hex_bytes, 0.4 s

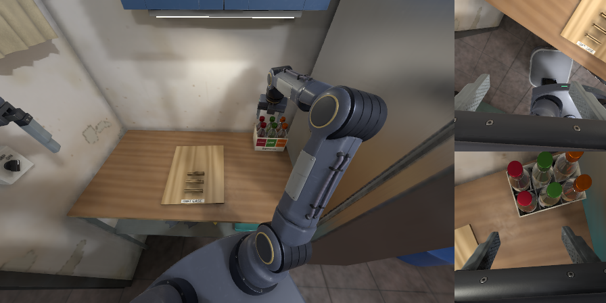R 197 434 609, 6 95 29, 97 1 -24, 85. L -425 232 198, 0 100 0, 91 0 42, 110. Base. Head -25 48. Camera 706, 0 74 67, 100 0 0

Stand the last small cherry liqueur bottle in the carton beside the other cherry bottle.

60E8505DC79A613999064800800800800800800000800800800800800
